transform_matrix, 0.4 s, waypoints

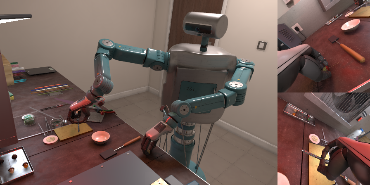R 456 -584 53, 4 -4 -100, 17 -98 5, 0, tips 18 37 107, 22 53 107, 6 44 63. L 536 -252 17, -2 -19 -98, -74 67 -12, 16, tips 15 -30 124, 21 -62 125, 4 -61 125. Camera 1238 -266 569, -92 -6 -39, -9 99 7
right matrix: 0.985 0.170 0.043 0.456 0.172 -0.984 -0.042 -0.584 0.035 0.049 -0.998 0.053; gripper: 0.000; thumb: 0.018 0.037 0.107; index: 0.022 0.053 0.107; middle: 0.006 0.044 0.063
left matrix: -0.676 -0.736 -0.016 0.536 -0.721 0.666 -0.193 -0.252 0.152 -0.119 -0.981 0.017; gripper: 0.016; thumb: 0.015 -0.030 0.124; index: 0.021 -0.062 0.125; middle: 0.004 -0.061 0.125

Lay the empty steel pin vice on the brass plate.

right matrix: 0.992 -0.121 0.035 0.450 -0.118 -0.990 -0.074 -0.595 0.043 0.069 -0.997 0.044; gripper: 0.001; thumb: 0.021 0.042 0.104; index: 0.020 0.047 0.103; middle: 0.007 0.044 0.063
left matrix: -0.676 -0.736 -0.016 0.536 -0.721 0.666 -0.193 -0.250 0.152 -0.119 -0.981 0.046; gripper: 0.025; thumb: 0.016 -0.027 0.124; index: 0.021 -0.067 0.125; middle: 0.004 -0.067 0.125
